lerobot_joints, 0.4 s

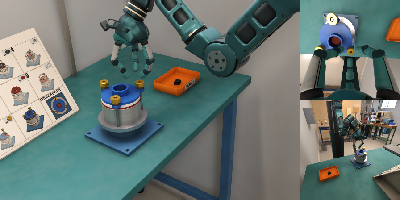R joints 4 31 101 38 -108 133, 537 34 1048, 1 0 -100, -45 -89 0, 35, tips 0 -26 153, 22 13 152, -22 13 152. Torso joints 772. Base. Camera -68 735 1494, 54 -68 -51, -80 -59 -6
{"j1.pos": 3.7, "j2.pos": 30.8, "j3.pos": 100.5, "j4.pos": 38.3, "j5.pos": -108.1, "j6.pos": 132.9, "grip.pos": 24, "thumb_x.pos": 0.0, "thumb_y.pos": -26.2, "thumb_z.pos": 152.7, "index_x.pos": 22.0, "index_y.pos": 12.7, "index_z.pos": 151.8, "middle_x.pos": -22.1, "middle_y.pos": 12.7, "middle_z.pos": 152.3, "t1.pos": 772.3, "forward.pos": 0.0, "left.pos": 0.0, "turn_left.pos": 0.0}

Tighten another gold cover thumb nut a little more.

{"j1.pos": 4.7, "j2.pos": 27.5, "j3.pos": 98.3, "j4.pos": 40.1, "j5.pos": -107.2, "j6.pos": 126.0, "grip.pos": 24, "thumb_x.pos": 0.0, "thumb_y.pos": -26.2, "thumb_z.pos": 152.8, "index_x.pos": 22.3, "index_y.pos": 13.0, "index_z.pos": 151.9, "middle_x.pos": -22.4, "middle_y.pos": 12.6, "middle_z.pos": 151.7, "t1.pos": 772.4, "forward.pos": 0.0, "left.pos": 0.0, "turn_left.pos": 0.0}
